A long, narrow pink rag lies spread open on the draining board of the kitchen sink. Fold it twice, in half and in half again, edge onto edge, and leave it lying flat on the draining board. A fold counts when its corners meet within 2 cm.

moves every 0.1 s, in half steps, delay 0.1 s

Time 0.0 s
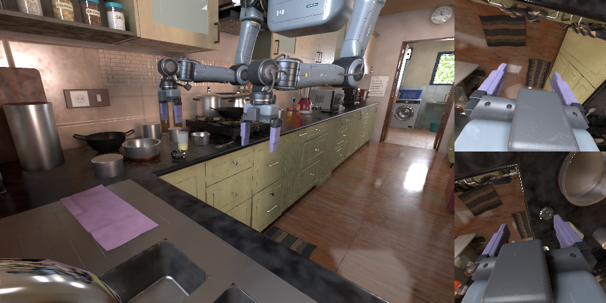C518 R441545482500600500426500568094e516495533 L527552409500600500426500568094e606495451

hold
B500500502
B499499508
B498498516
B497496524
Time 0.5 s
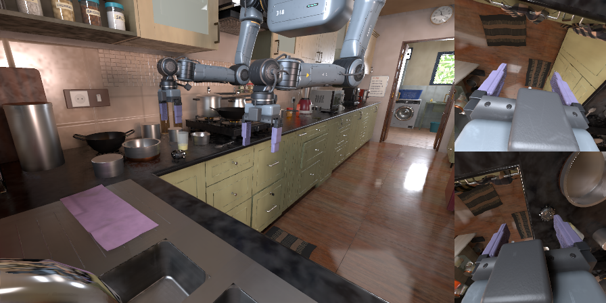C518 R442545480500600500425500566094e516495532 L528552408500600500425500566094e607495452

B496495531
B495494538
B494493546
B494492552
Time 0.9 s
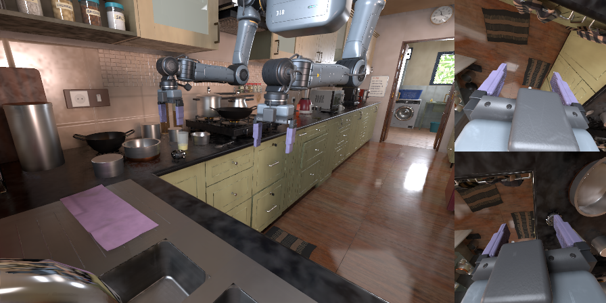C518 R445545468500600500419500558094e513495528 L539552406500600500419500558094e612495457

B493492558
B493491563
B492490567
B492489571
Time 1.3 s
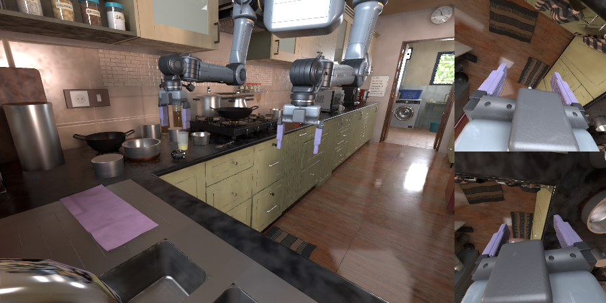C518 R454545448500600500409500542094e510495520 L558552404500600500409500542094e620495467

B491488575
B491488578
B491488580
B491488581
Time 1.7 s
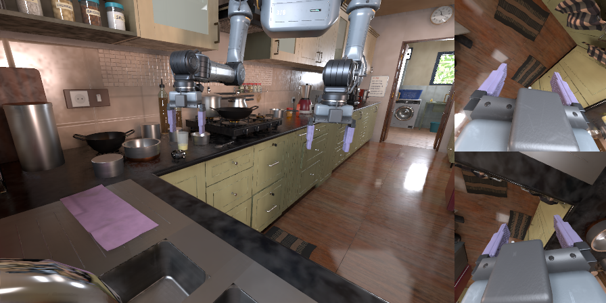C518 R471545425500600500402500520094e508495509 L581552407500600500402500520094e627495483

B490487581
B490487581
B491488580
B491488578
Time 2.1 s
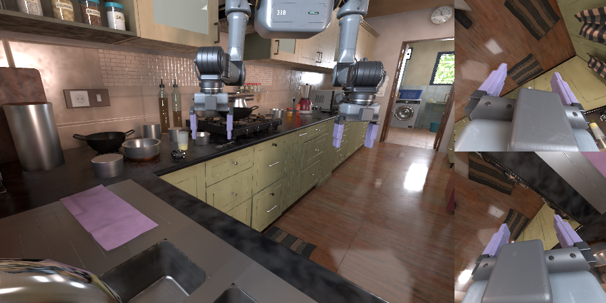C518 R494545407500600500400500495094e509495497 L605552416500600500400500495094e630495501

B491489574
B492489571
B492490568
B493490563
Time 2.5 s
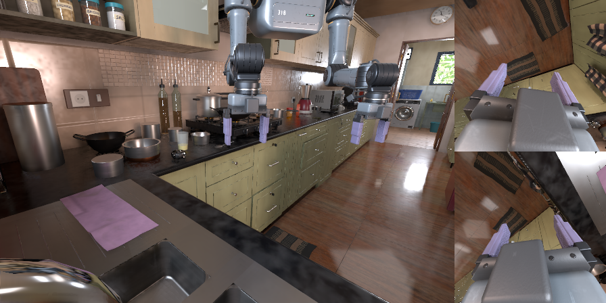C518 R518545395500600500404500472094e513495486 L625552430500600500404500472094e630495518

B493491557
B494492551
B495494545
B495495538
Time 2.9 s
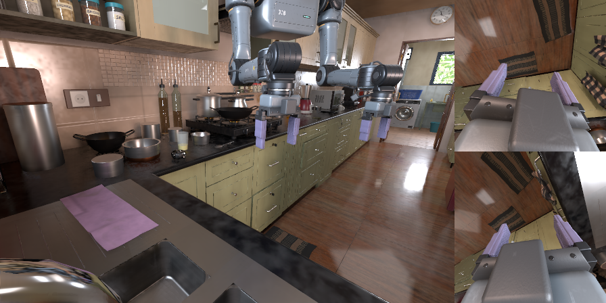C518 R538545390500600500410500456094e517495478 L637552442500600500410500456094e626495531

B496496531
B497496523
B498497515
B499499508
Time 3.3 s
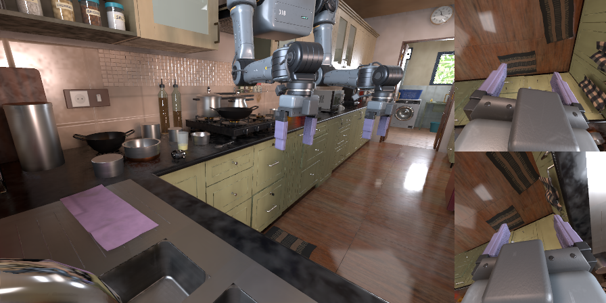C518 R548545388500600500414500448094e520495475 L642552449500600500414500449094e624495538

hold
hold
hold
hold
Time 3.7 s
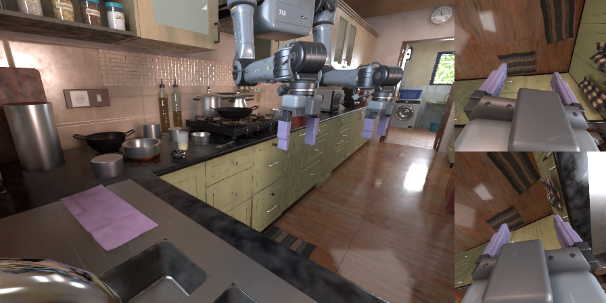C518 R549545388500600500415500448094e521495474 L643552450500600500415500448094e623495539

hold
R473492503494508501496
R442484505487516502490
R419482509486522501500
R411478510486526501484
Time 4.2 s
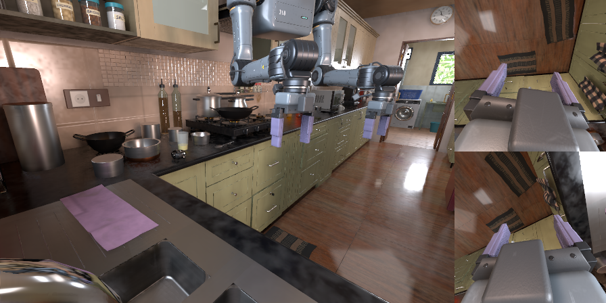C518 R543543389499600495412497453094e517496478 L643552450500600500415500448094e623495539

R404476510486526501500
R399476509484526501493
R398478511486526501500
R400478514488526500494
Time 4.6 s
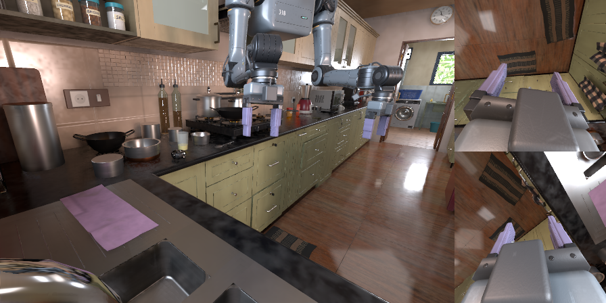C518 R522538391497599484404492472071e510497488 L643552450500600500415500448094e623495539

R400478512488526500500
R398480513490526500494
R398482513492526500500
R398482513492524500493
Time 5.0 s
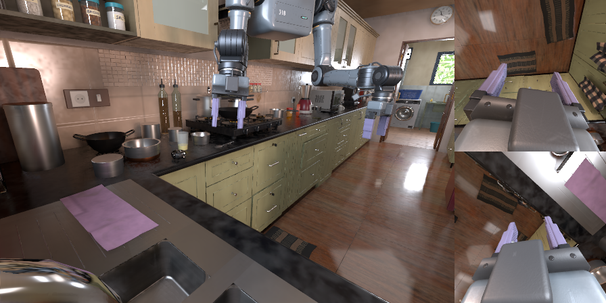C518 R499533393494597476401492492059e510497495 L643552450500600500415500448094e623495539

R398482513494522499500
R398484513496522499494
R398486513498522500500
R397488515498522498500
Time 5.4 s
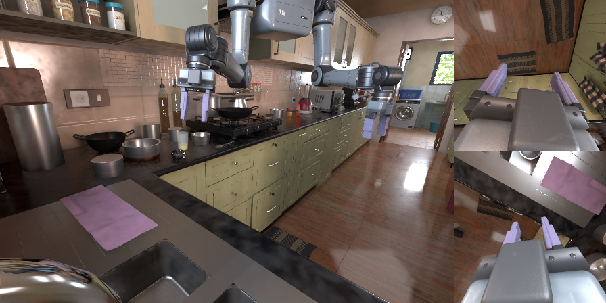C518 R476529396490596473401493510046e514497493 L643552450500600500415500448094e623495539

R397488515498522498500
R397490515500522498500
R397490515503520496500
R397490517503518494500
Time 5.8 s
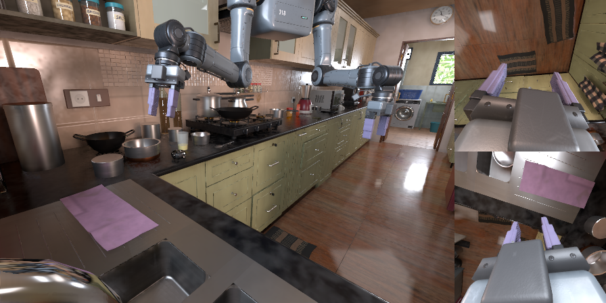C518 R453527399488596474404495527046e513497483 L643552450500600500415500448094e623495539

R399490518503518494500
R399492518505520495500
R399492518507518493500
R399490518507518493500
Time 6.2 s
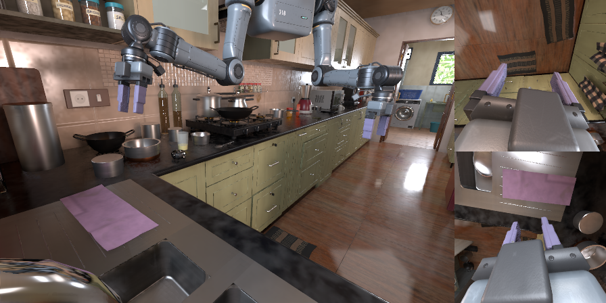C518 R431525402489597478409499540046e502494473 L643552450500600500415500448094e623495539

R399492518507518493500
R399494520510516492500
R401494520510516490500
R403494518510514490500
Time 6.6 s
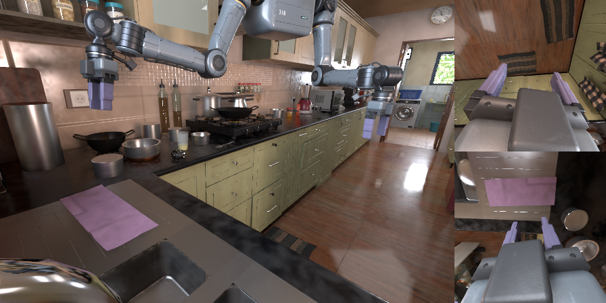C518 R408523406493599486415502552046e484487465 L643552450500600500415500448094e623495539

R410496515510512490500
R418498515510512492500
R434498514509510494500
R451500511507508495500
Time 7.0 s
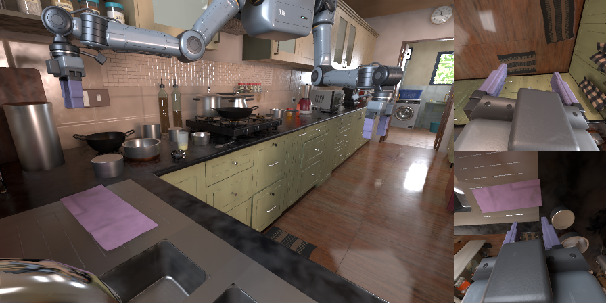C518 R388522409501600494421504561046e465472459 L642552450500600500415500448094e623495539

R473500505505504497500
hold
hold
hold
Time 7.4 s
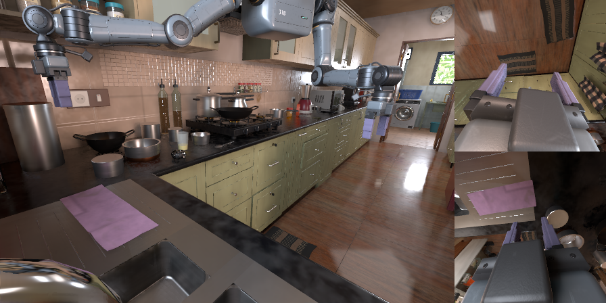C518 R381522411504600498423504564046e458464456 L642552450500600500415500448094e623495539

hold
R500504500 L500504500
R500514500e502516500 L500514500e500514500
R500524500e502528500 L500524500e500526500
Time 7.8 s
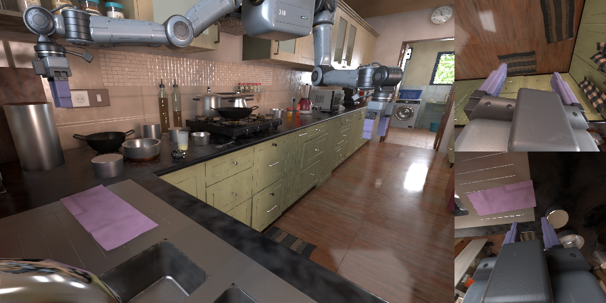C518 R381523411503600498423504563046e458464456 L643553450500600500415500448094e623495539

R500532500e502536500 L500530502e500534500
R500538500e500538500 L500536500e500538500
R500546500e502542498 L500546500e500540500
R500552500e500542498 L500554500e500540500
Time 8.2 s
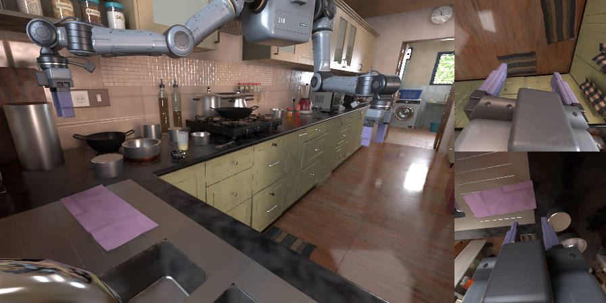C518 R381531411503600498423504564046e458471456 L643561450500600500415500448094e623502539

R500546500e500542500 L500548500e500540500
R500540500e502542500 L500540500e500540500
R500540500e502542500 L500538500e500540500
R500542500e500542500 L500540500e500540500
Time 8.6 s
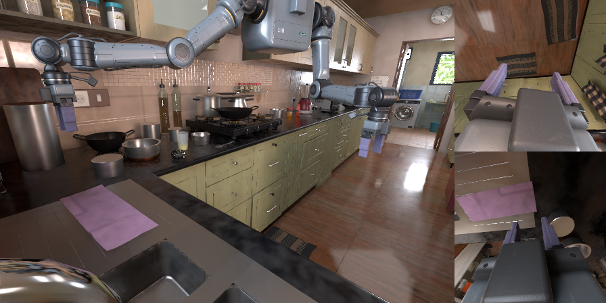C518 R381541411503600498423504563046e458480456 L643571450500600500415500448094e623511539

R500542500e500542500 L500542500e500540500
R500542500e500540498 L500542500e500540500
R500540500e502540498 L500540500e500540500
R500540500e500542500 L500540500e500540500
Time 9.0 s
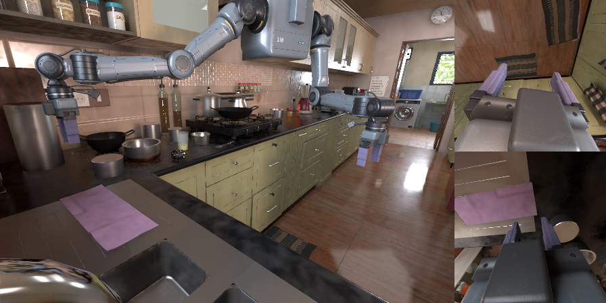C518 R381551411503600498423504564046e458489456 L643580450500600500415500448094e623520539

R500538500e500542500 L500540500e500542500
R500540500e500542500 L500540500e500542500
R500542500e500542500 L500542500e500542500
R500544500e500542500 L500542500e500542500
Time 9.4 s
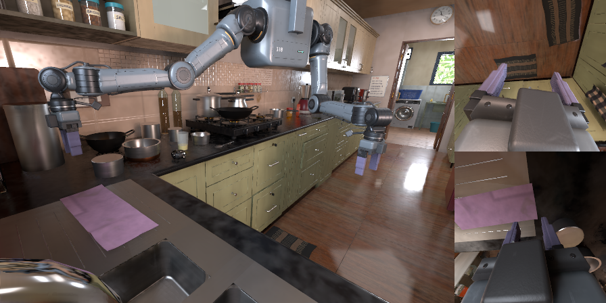C518 R381560411503600498423504564046e458499456 L643590450500600500415500448094e623530539

R500542500e500542500 L500542500e500542500
R500540500e500542500 L500540500e500542500
R500540500e500542500 L500542500e500542500
R500540500e502542500 L500540500e500542500
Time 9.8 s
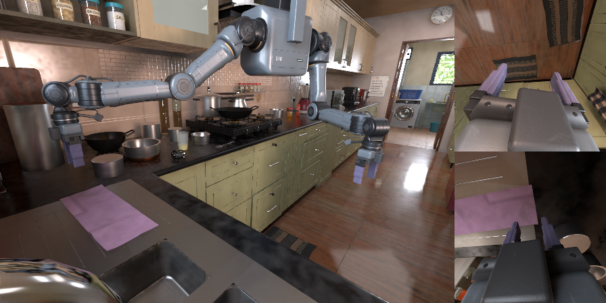C518 R381569411503600498423504563046e458508456 L643599450500600500415500448094e623539539

R500542500e500542500 L500540500e500542500
R500542500e500542500 L500540500e500542500
R500540500e500542500 L500540500e500542500
R500538500e502542500 L500540500e500542500
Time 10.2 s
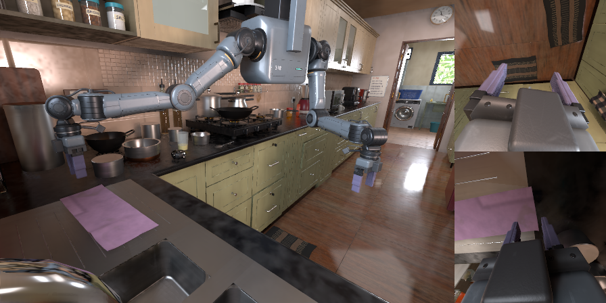C518 R381578411503600498423504563046e458517456 L643608450500600500415500448094e623548539

R500532500e502542500 L500534500e500542502
R500524500e502536502 L500524500e500536502
R498516500e500522502 L500516500e500520500
Re500506500
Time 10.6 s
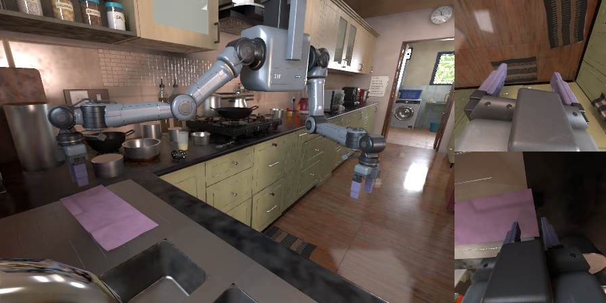C518 R381585411503600498423504564046e458526456 L642615450500600500415500448094e623557539

hold
hold
hold
R502516498
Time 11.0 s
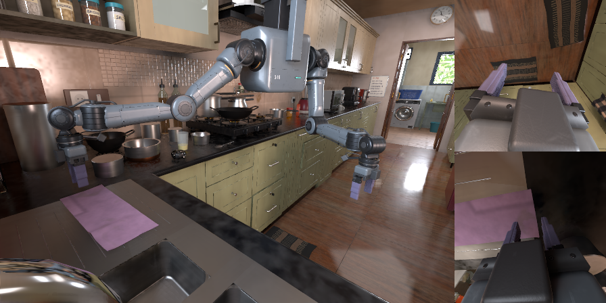C518 R381585411503600498423504564046e458527456 L643615450500600500415500448094e623558539

R502530498
R502536498
R500534498
R500528498
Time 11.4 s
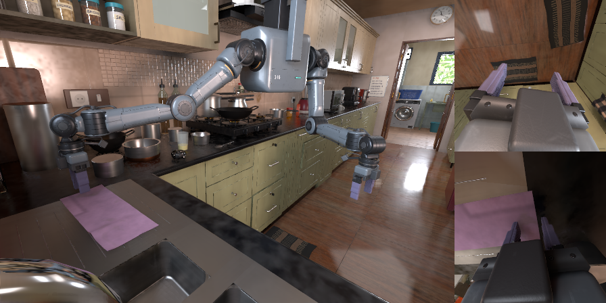C518 R381591410504600498423504563046e458527456 L643615450500600500415500448094e623558539

R500520500
R500510500
hold
R500510500498498500500
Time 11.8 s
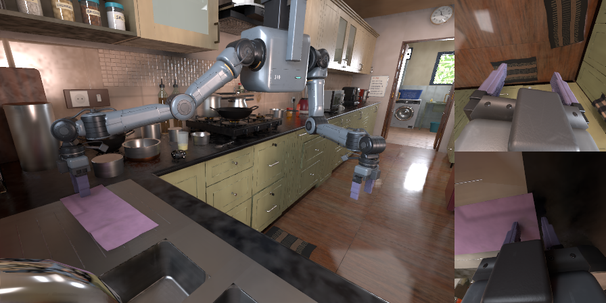C518 R381594410503600498423504564046e457526456 L643615450500600500415500448094e623558539

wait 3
R500508500
R500504500
hold
hold
R500504500
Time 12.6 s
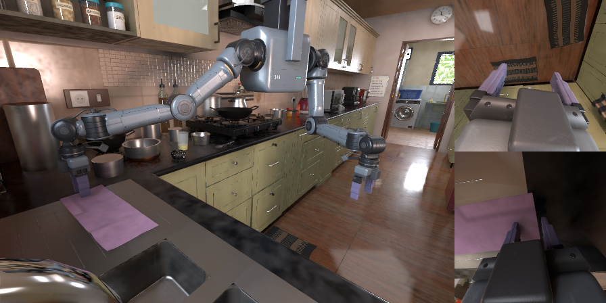C518 R381594410503600498423504563046e458527456 L643615450500600500415500448094e623558539

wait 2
R500504500500500500460
R500504500500500500460
R500504500498498500460
hold
R502504500500500500467
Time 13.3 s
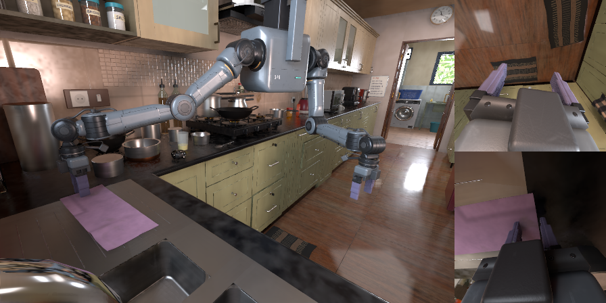C518 R381594410503600497423504563033e458527456 L642615450500600500415500448094e623558539

hold
R502504502
hold
L500500500
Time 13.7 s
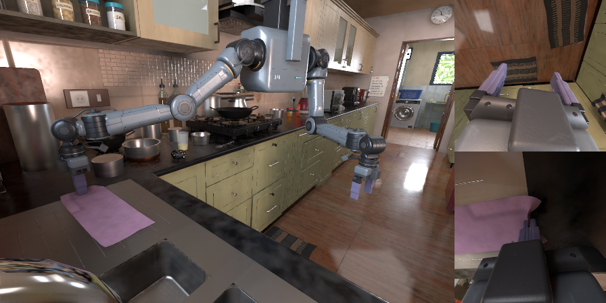C518 R381594410503600497423504563003e458527456 L643615450500600500415500448094e623558539

hold
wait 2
R500500500
Re497500507
hold
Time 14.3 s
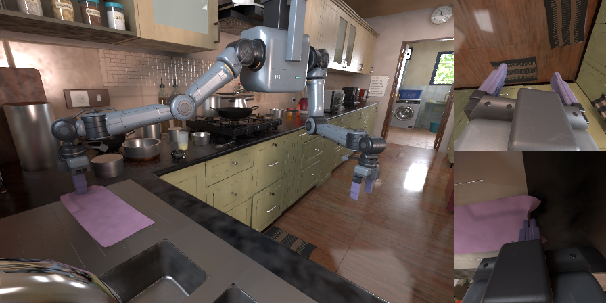C518 R381594410503600497423504563003e458526456 L642615450500600500415500448094e623558539

Re493500513
hold
Re488494512
Re484488511
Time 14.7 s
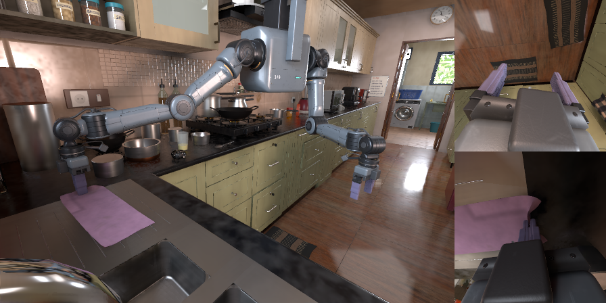C518 R381594410502600498423503563003e456527458 L642615450500600500415500448094e623558539

R502486502
R504468501502502502500
R512452492507502505500
R522440482511500508500
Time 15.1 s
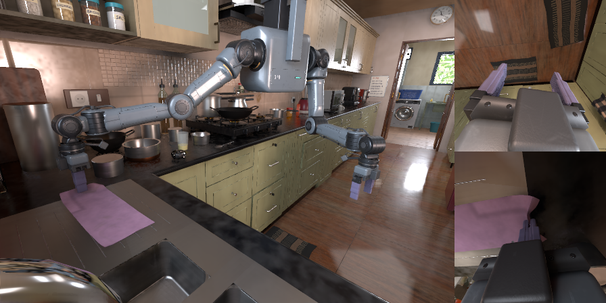C518 R381590410502600498423503564003e456527460 L642615450500600500415500448094e623558539

R534442470510500510500
R549454458512500512500
R558470452513500515500
R561480446512500514500
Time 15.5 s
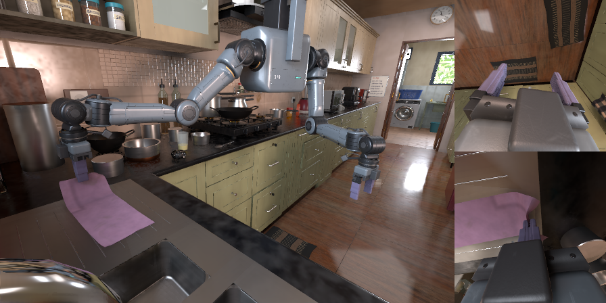C518 R389578404493600506423491564003e461532458 L642615450500600500415500448094e623558539

R563488447513500515500
R563494447515500517500
R563498447517500517500
R563500449517500517500
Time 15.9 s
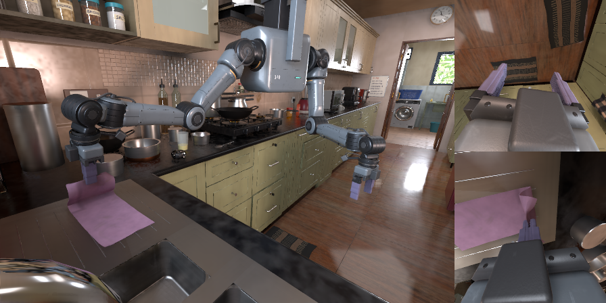C518 R403575392480597516426474562003e466535455 L642615450500600500415500448094e623558539

R561502448517500519500
R561508448517500519500
R558512450515500517500
R554516453513500517500
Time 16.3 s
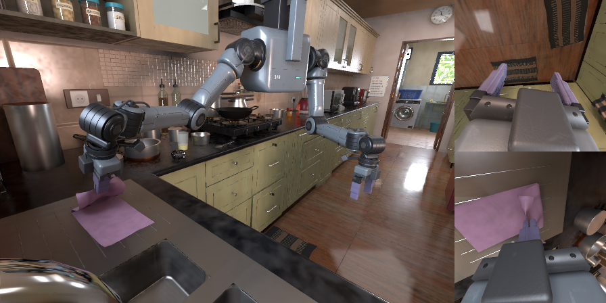C518 R417576381466589529431455557003e468532449 L643615450500600500415500448094e623558539

R542518463510498512500
R531518473507498507500
R517512483505500505500
hold
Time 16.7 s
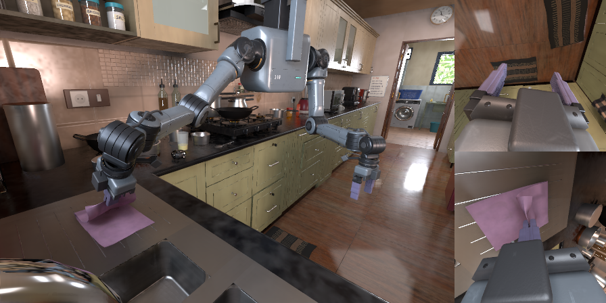C518 R427579373457583536436444553003e472528441 L643615450500600500415500448094e623558539

hold
R500500502
hold
hold
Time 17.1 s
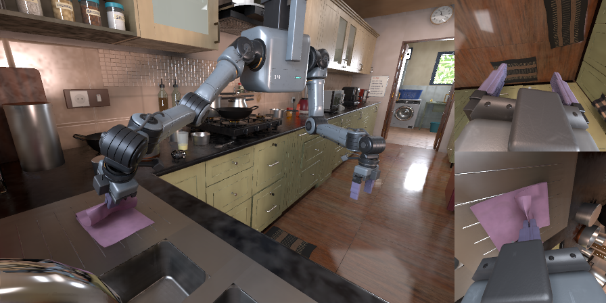C518 R427580372456582537437443552003e473527439 L642615450500600500415500448094e623558539

hold
hold
R512508490502500502500
R522518480501500504500
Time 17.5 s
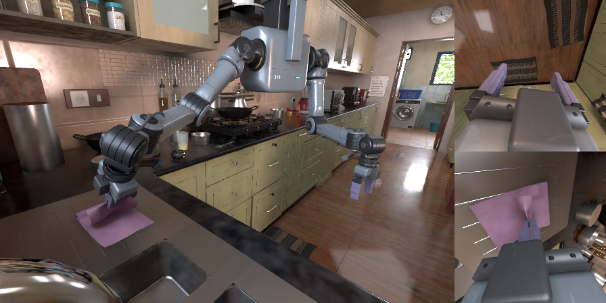C518 R428580372456582537437443552003e473527439 L643615450500600500415500448094e623558539

R527524475501500504500
R529526477502502502500
R524520480502500502500
R517514485502500502527
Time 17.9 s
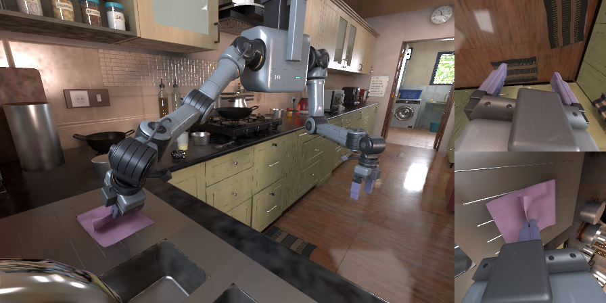C518 R434585367454580539439440552003e479523432 L643615450500600500415500448094e623558539

R508508491
hold
hold
hold
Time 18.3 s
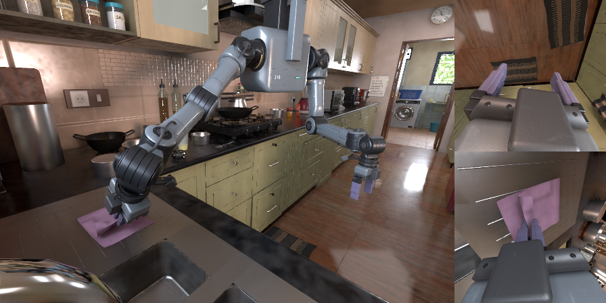C518 R436587365454580539439440551017e480521430 L643615450500600500415500448094e623558539

hold
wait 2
R502500498
R510496492497500495500
R519494483492500490500
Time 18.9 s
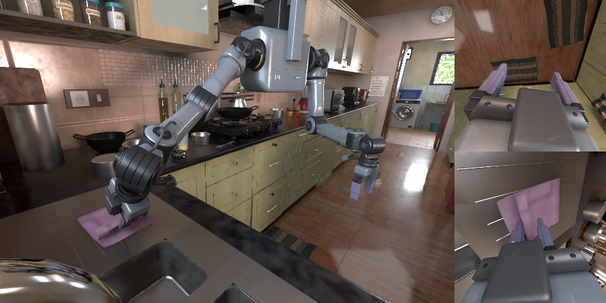C518 R436587365454580539439440551030e481521429 L642615450500600500415500448094e623558539

R524488480488500488500
R524482480485500483504
R517478487483500481500
R507476493483500481507
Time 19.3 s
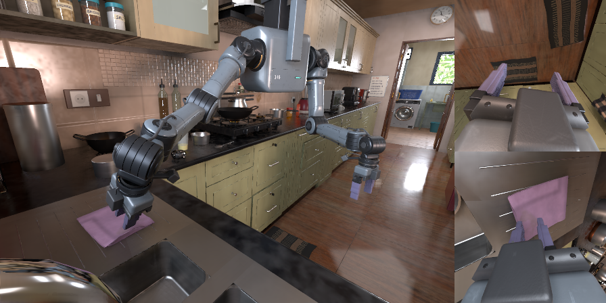C518 R441584361462587532434451556030e481523431 L643615450500600500415500448094e623558539

R503480496485500483500
R500486498488500486500
R500492500493500493500
hold
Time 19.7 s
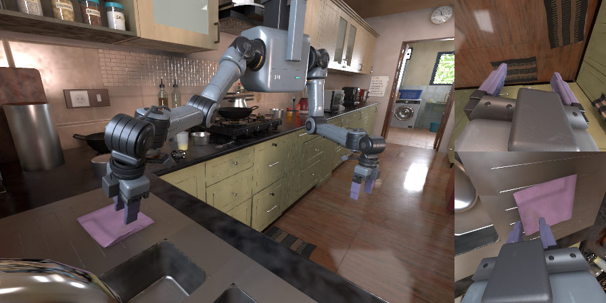C518 R442580360474594521428466561037e480528435 L643615450500600500415500448094e623558539

hold
hold
R483498513493500493503
R466498530488500486506
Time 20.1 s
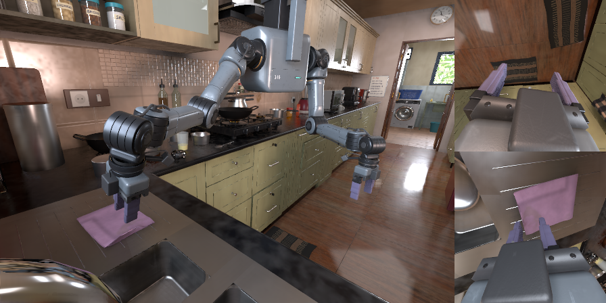C518 R442579360475595520428468561037e480529436 L643615450500600500415500448094e623558539

R451500546485500481500
R443502552484500479508
R436504557483500481500
R434506559485500483500
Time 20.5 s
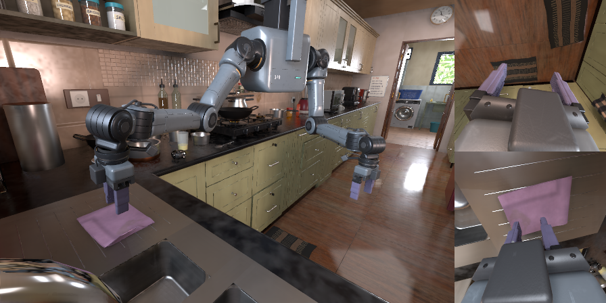C518 R432579369489599510424485564045e479535443 L643615450500600500415500448094e623558539

R437512555488500486500
R446518549490498488500
R458518539493498493500
R468514529495498495500
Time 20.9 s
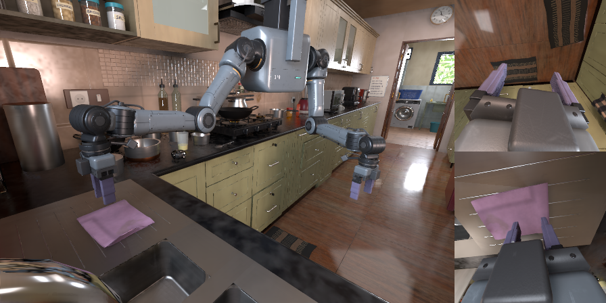C518 R418582381501600500423501564045e477537448 L642615450500600500415500448094e623558539

R481508515
hold
hold
hold
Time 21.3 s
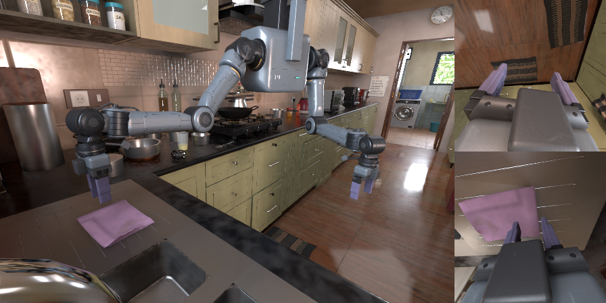C518 R413584385504600497422504563045e475537449 L642615450500600500415500448094e623558539

R500522502
R502542502500502500500
R504544503
R502534500
